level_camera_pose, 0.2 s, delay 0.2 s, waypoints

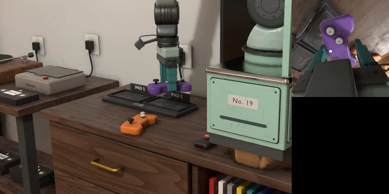R 58 383 1488, 0 100 0, 23 0 -97, 70. Camera 487, -1 27 96, 100 4 0
R514596622500600500523500403070

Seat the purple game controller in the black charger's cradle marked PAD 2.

R511597629500600501468501405060
